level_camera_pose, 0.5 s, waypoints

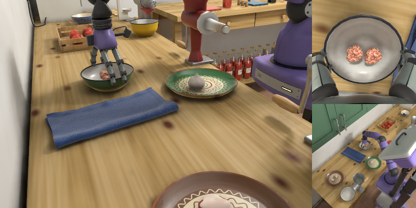R -170 333 875, 0 100 0, 50 0 -86, 126, tips 19 -89 136, 18 87 138, -18 89 136, -18 -89 137. Camera 1211, -2 46 89, 100 4 0
R457583469500600500550500414126t500500500i500500500m500500500r500500500

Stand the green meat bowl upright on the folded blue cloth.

R458575464t500516507i500475509m500474511r500526510
